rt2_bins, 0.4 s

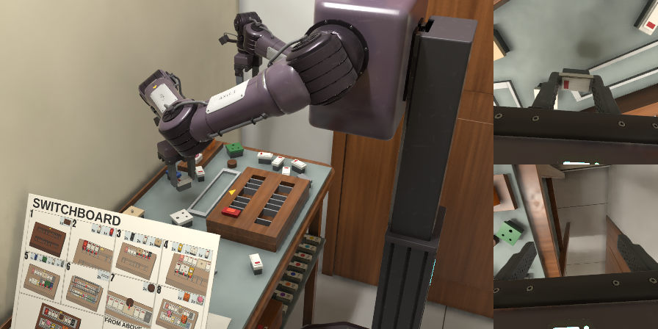R 510 -451 182, 0 0 -100, 0 -100 0, 110. L 500 11 105, 0 0 -100, -50 -87 0, 44. Base. Camera -171 1081 935, 35 -77 -53, -91 -40 -1

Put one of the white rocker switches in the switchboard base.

0 128 128 128 128 128 128 0 103 134 133 129 127 71 176 128 128 128
